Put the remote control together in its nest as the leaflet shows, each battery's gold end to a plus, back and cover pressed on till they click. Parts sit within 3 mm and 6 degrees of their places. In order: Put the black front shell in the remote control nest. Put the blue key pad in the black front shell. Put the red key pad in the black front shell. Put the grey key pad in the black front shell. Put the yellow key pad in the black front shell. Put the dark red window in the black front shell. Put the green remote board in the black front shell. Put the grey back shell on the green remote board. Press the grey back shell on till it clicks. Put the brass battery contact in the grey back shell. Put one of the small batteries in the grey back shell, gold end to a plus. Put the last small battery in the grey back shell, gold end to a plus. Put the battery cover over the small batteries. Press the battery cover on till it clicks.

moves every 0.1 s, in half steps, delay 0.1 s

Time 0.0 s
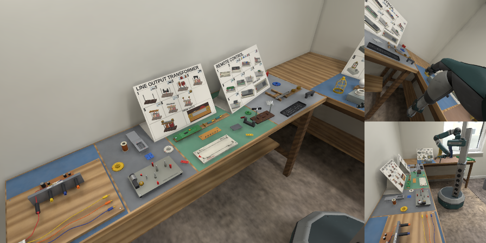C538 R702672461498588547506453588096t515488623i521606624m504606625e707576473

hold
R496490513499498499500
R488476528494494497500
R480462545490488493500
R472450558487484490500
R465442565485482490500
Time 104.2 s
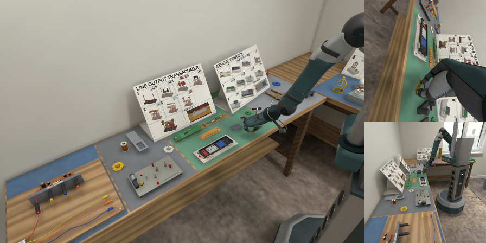C538 R574688467504590544400500509009t515529625i515561626m506543569e631558423

R499464504
R486454514500502500500
R464460529497504500500
R444472546494506500500
R434482556493508501500
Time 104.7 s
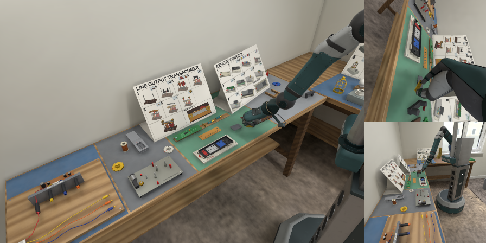C538 R571680470505590543401500511008t515529625i515561626m506543569e633555422

R434484556493508501500
R439486552496506501500
R456490535497504503500t500502500i500499500
R480496517499502501500t500499500i500502500m500500506
Rt500502500i500499500m500500504
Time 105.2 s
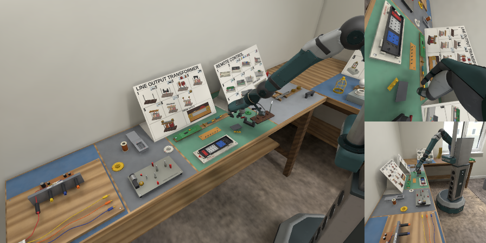C538 R556677483507592538401500517003t515533624i516557625m506543569e629561426

Rt500500501i500503501m500500504
hold
R500500500504496501500
R503498503510492502500
R507498504516488502500
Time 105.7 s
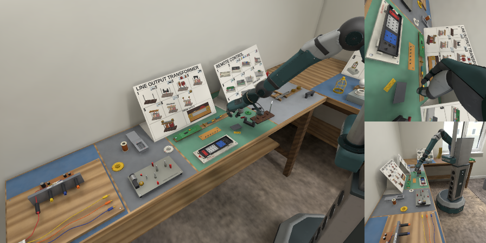C538 R555677483506591540401500515004t515533625i516560626m506543574e629562426

R511500506520484500500
R513500507525482500500
R513500507528480500500
R513500510531482500500
R513502510530482499500
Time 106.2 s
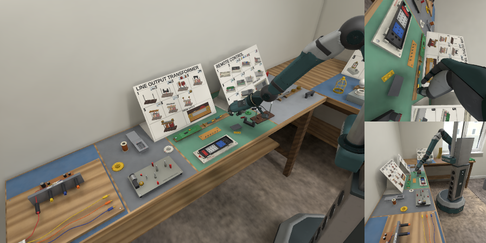C538 R557676485499583556400498502004t515533625i516560626m506543574e630561426

R514502509528484498500
R513500507527486499500
R508500506520490500500
hold
hold
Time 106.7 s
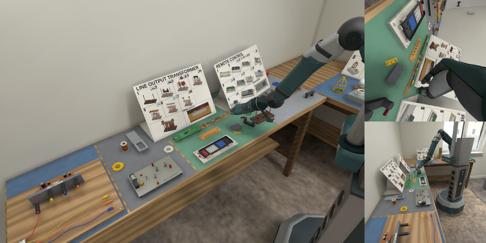C538 R560676488491567574401500488004t515533625i516560626m506543574e630562427

hold
Ri499501500
Rt500494501i499508502
R500498500t500482502i499521502
Rt500468501i498532501
Rt500465498i499535496
Rt500474496i501523496
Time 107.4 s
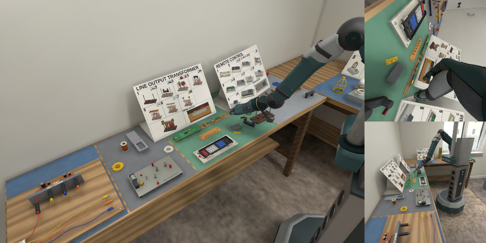C538 R560676488491566574401500488033t515515627i514582628m506543574e630562427

Rt500485496
Rt500493498i501506498
hold
hold
R501500501 B498500499
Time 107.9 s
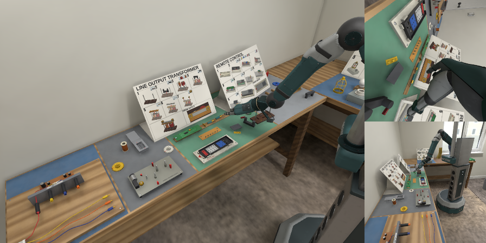C538 R560676488491566574401500488072t515488623i515606624m506543574e630562427

B489500493
B475500483
R499500496500500500500 B460501471
R500498497 B448502463
B442502458
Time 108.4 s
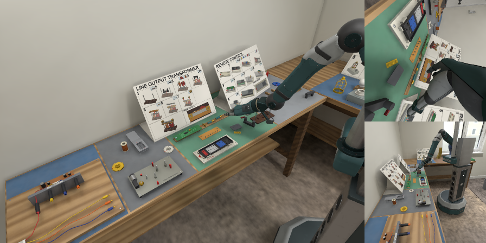C538 R560676486494567574400500492072t515488623i515606623m506543574e627562422

R501500501 B440502458
B444502460
B452502465
B466501475
R501500501 B481500488
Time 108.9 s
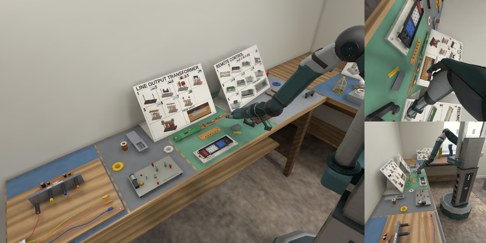C538 R560676479506566575400500507072t515488623i515606623m506543574e617562406

R500500500
hold
hold
hold
hold
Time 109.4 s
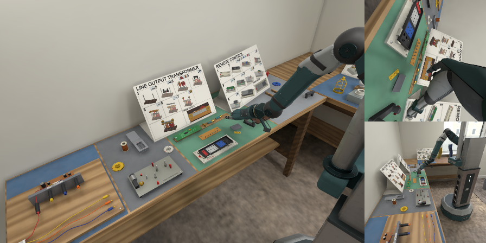C538 R560676477507567574400500509072t515488623i515606623m506543574e615562403

hold
hold
hold
hold
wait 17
R503524503t500502501i500496502
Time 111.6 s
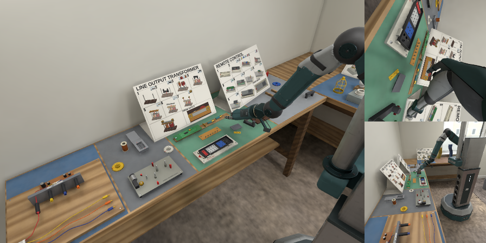C538 R560676477507567574400500509072t515488623i515606623m506543574e615562403

R504546504499500499500t500512502i500482499
R501558501t500512501i500483500
R499554496t500513501i500490497
R497546491i500489485
R500538492i501489484
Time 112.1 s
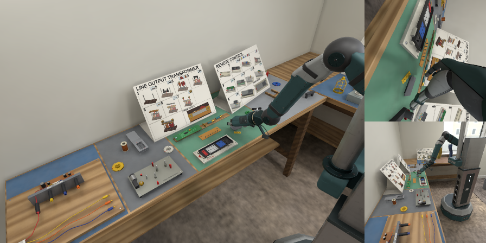C538 R560687478507567574400501509048t515503627i515587623m506543574e612570407

R500522494t500500497i501491488
Rt500504493i500498496
Rt500509485i500498499
Rt500511484
Rt501509488
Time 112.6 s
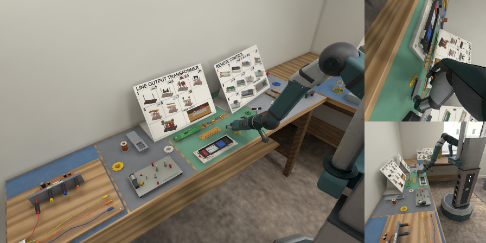C538 R560691477507567574400501509032t516512615i516575608m506543574e610574408

Rt500499503i501497500m500500499
Rt500498502i500499500m500501500
Rt500502497
Rt500506494i500498499m500500499
Rt500502497i500501500m500500501
R500502500t500500499i500501500m500500501
R500510497t501500500m500500501
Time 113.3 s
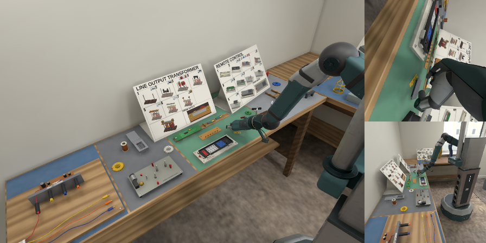C538 R560691477507567574400501509025t516519607i517573607m506544574e610574408

R499520496501500501500
R499526496t500501500
R500524497
R500520500
R500516500
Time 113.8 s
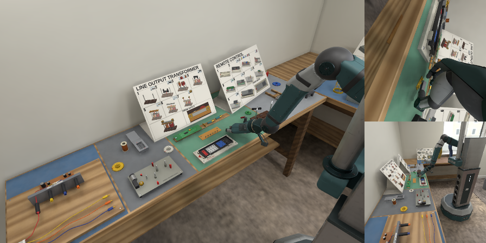C538 R560696476507567574400500509024t516520606i517574607m506544575e609577409

hold
R500502500
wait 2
Rt501504500i501495500
hold
Ri500495500
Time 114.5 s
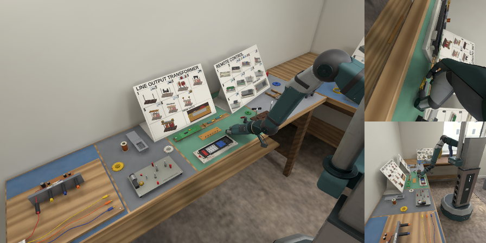C538 R559698476507567574400500509023t516520606i517573607m506544575e609579410

Rt500503500i500495500
Ri500496500
Rt500499500i500499500m500500499
Rt500501499i500498499m500500497
Rt500501499i500499499
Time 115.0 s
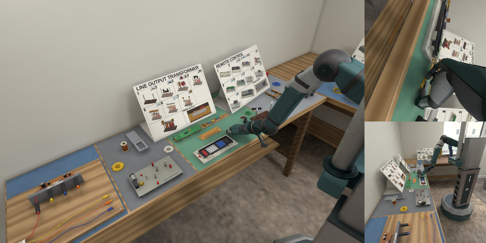C538 R559698476507567574400500509018t516523607i517568608m506544574e609579410

Rt501503499i501497499m500500497
Rm500500497
Rm500500497
Rt500502499
hold
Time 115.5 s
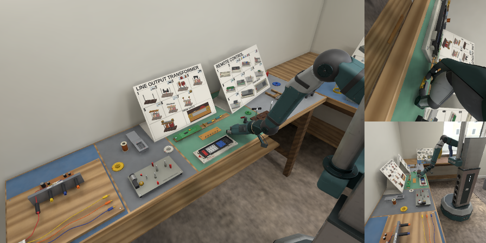C538 R560698476507567574400500509018t517523607i517569608m506544569e609579410

R500498500i500496499m500500499
R500494500t500503499i500495498m500500498
R500486500t500502499
R500480500t500501499i501496498
R500476500i501496499
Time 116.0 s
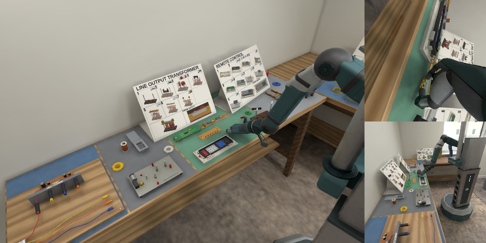C538 R559696476507567574400500509018t517524607i517569608m506544567e609578410

R501476499m500500501
R501480499
hold
hold
hold
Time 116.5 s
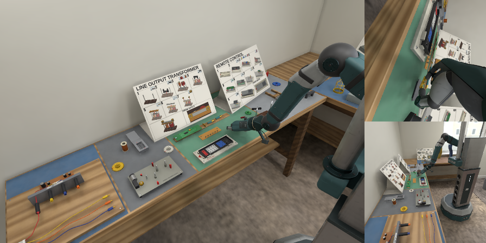C538 R560692476506567574400500509018t517523607i517569608m506544568e610574408

R500500500496504504500
R500498500493508510500
R501498499490512515500
R503498497488514517500
R501496496486516520500
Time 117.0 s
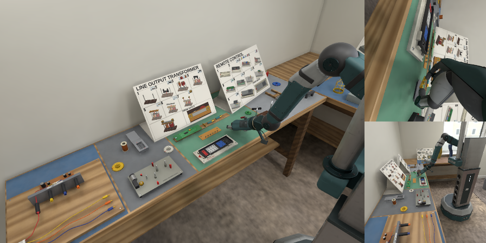C538 R560692476506572569402492517018t517523607i517569608m506544568e610574408

R500494497484518524500
R500494497483520525500
R503496497481520527500
R503498497481522527500
R503498497480522528500
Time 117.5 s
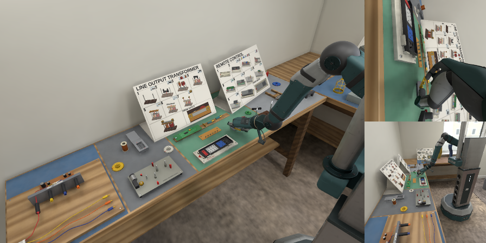C538 R560691474499583556410474536018t517523607i517569608m506544568e611573409

R500498497483520528500
R500498497483520528500
R503500497481520527500
R506498497480520528500
R504498496481520529500
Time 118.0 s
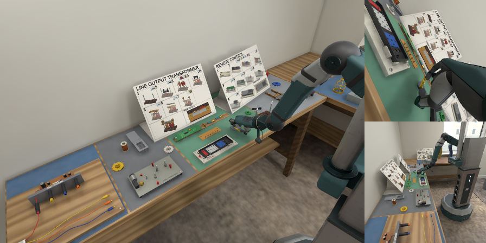C538 R559691473488589544425463555018t517523607i517568608m506544568e612573409

R504498496483520528500
R503500497483520528500
R503500497483520528500
R504498496481520529500
R504498496481518529500
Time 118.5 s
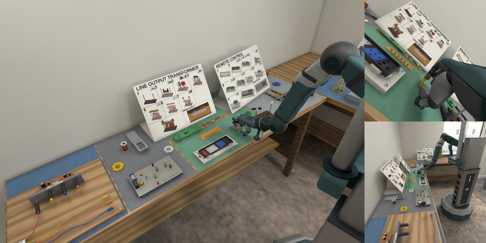C538 R560691472471590533448456573018t517523607i517568608m506544568e613574410

R504500496483518528500
R506500497483518528500
R506500497481518529500
R504500496481518529500
R504502496481518529500
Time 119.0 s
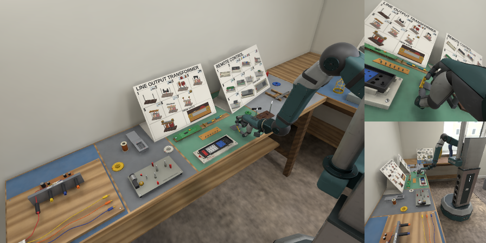C538 R560690471453585525472459587018t517523607i517568608m506544568e613575411

R504502496481516529500
R504502496481516529500
R504500496481516529500
R504500496483516528500
R504500496483516528500
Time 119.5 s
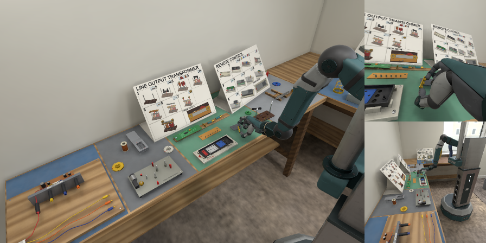C538 R560690469435573520496470595018t517523607i517568608m506544568e613577413

R504502496483514528500
R503502497484514527500
R501502496486512525500
R501502496486510522500
R503502494487510521500
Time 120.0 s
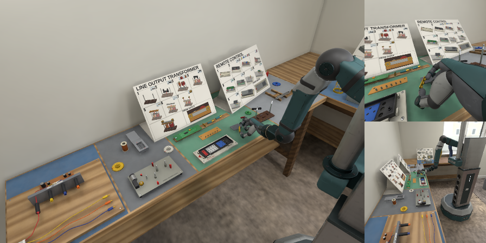C538 R560690468421559519513486598018t517523607i517568608m506544568e613580414

R503500497488508520500
R503502497490508515500
R503506497491506514500
R503518497493506513500
R501528499494504508500
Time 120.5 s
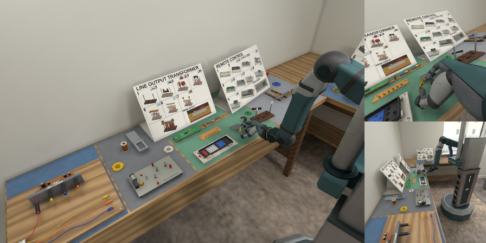C538 R561691468414548520521498598018t517524607i517568608m506544568e612582414

R500530500
R500526500
R500518500
R500510500
R501506499
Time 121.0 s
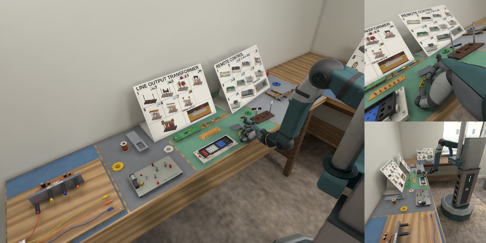C538 R561697468413546520522500597018t517524607i517568608m506544568e611589416

R501506499
R501508499
Ri501496498
Rt500502499i501495497
Rm500501499
Rt500503499m500501498
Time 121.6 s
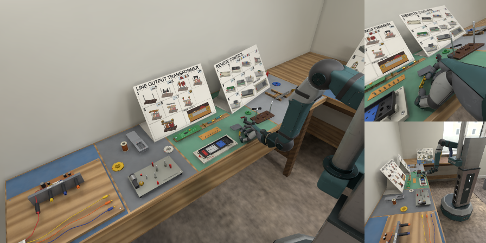C538 R561697468414546520522499598018t517523607i518568608m506543567e611589416

hold
Rt499502499i500496499
Rt500501500i500499500m500500501
Rt500499500i500501500
Rt500496500i500503500
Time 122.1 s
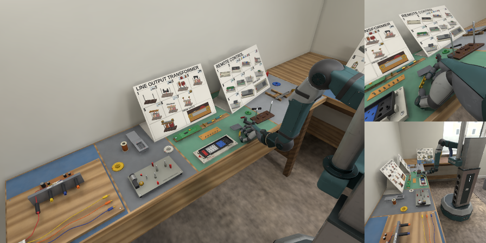C538 R561697468414546520522499597018t517523607i517568608m506544566e611590416

Rt500494500i500506500
Rt499495500i499507500m501499504
Rm501499506
Rm501500507
Rt500500499m501501507
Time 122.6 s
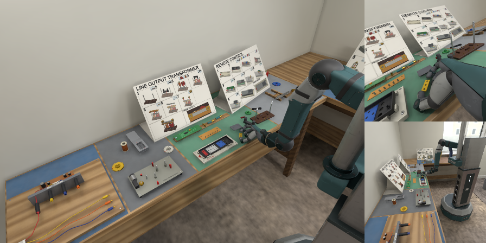C538 R561697468414546520522499597027t516517607i517576608m506542569e611589416

Rm501502507
hold
Rm500503505
hold
R497506497
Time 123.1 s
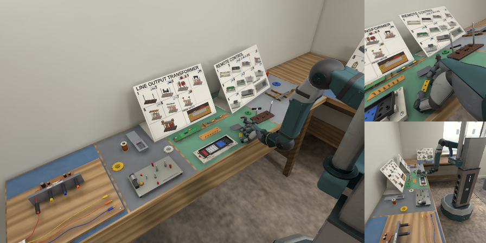C538 R561697468414547520522499597028t516517606i516576608m506543576e611589416

R494496497
R494484497m500501501
R494472497497498497500m500501500
R496466499499496490500m500499497
R497468500499494484500m500499496
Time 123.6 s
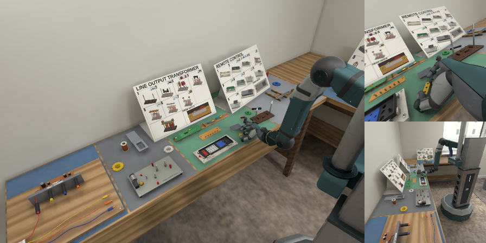C538 R561694468414548520522500598028t516517606i516576608m506545578e611586415

R499472499496494482500
R499474499496492479500
R499474499497492477500
R499476501497492480500
R499482501496494484500
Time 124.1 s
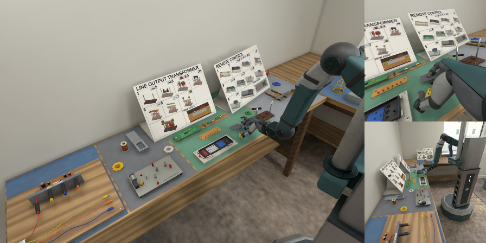C538 R561687468422562514516499599028t516517606i516576608m506544574e614574411

R500490500499496490500
hold
hold
hold
hold
R499480501499500499500
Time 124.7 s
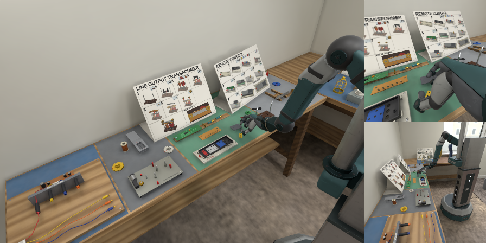C538 R561685468427567510513499599028t516517606i516576608m506544574e615570410

R497464503500498494500
R493462507502492487500
R489476511503488480500
R486486514503484475500
R487490515503482472500
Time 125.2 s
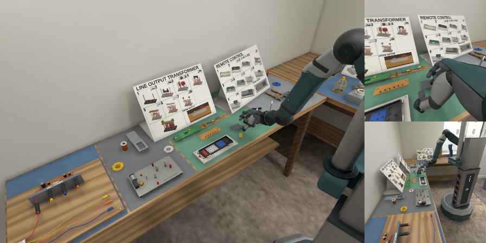C538 R560679469432573508508497600028t516517606i516576608m506544574e617564407

R486490517502482470500
R484490518500480472500
R484492518502480473500
R486492517502478473500
R486494517502478473500
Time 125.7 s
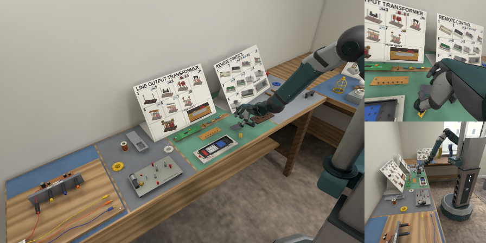C538 R556678473452588499490496599028t516517606i516576608m506544574e618562405

R486494517500478475500
R487494515500480477500
R491494514500484483500
R494496508500490489500
hold
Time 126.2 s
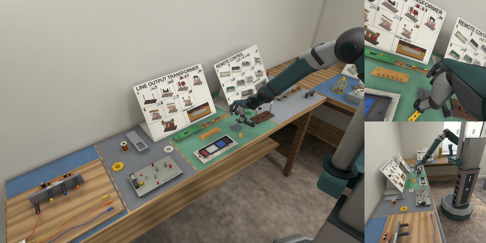C538 R554676477473596492471500596028t516517606i516576608m506544574e617564406

R500500500
hold
hold
Rt500499504i499503506
Rt502492512i498512514
Rt499481516i499522515
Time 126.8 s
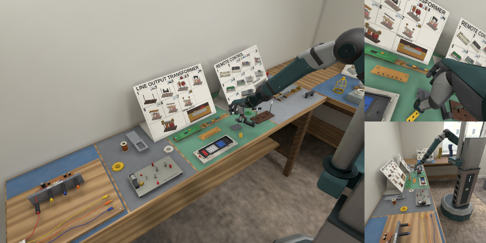C538 R554676477474596492470500595030t516516609i515579612m506544574e617564406

Rt498475512i500523508
Rt499481505i501514502
Rt500489500i501506500
Rt500496499
hold
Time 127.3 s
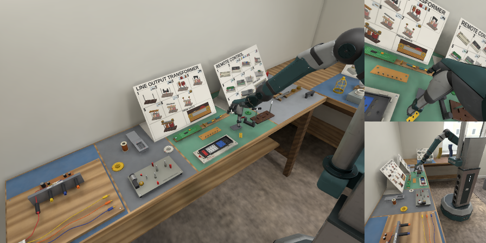C538 R554676477474596492470500595071t516489623i515605624m506544574e617564406

B499500499
B494500495
B484500486
B472501473
R500500497 B461502460
